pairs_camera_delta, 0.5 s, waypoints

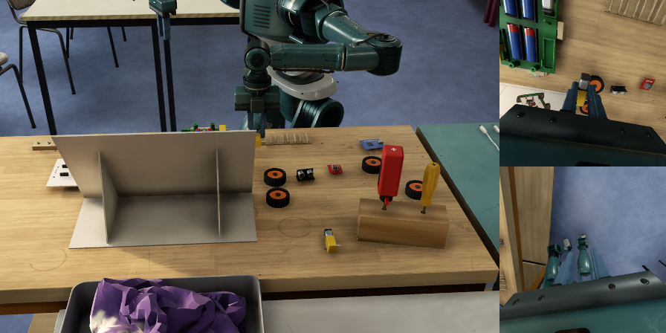R -276 -429 1871, 0 85 53, -50 -46 73, 30. L 18 -87 1478, 0 85 53, 100 -1 2, 18. Base. Camera 844, 0 -84 -54

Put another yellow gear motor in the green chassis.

R: position x=+0 y=+0 z=+0 | L: position x=-85 y=-4 z=+36 rotation rx=+0.2 ry=-1.8 rz=-0.9 grip=-6 | base forward=+0 left=+0 turn_left=+0.0
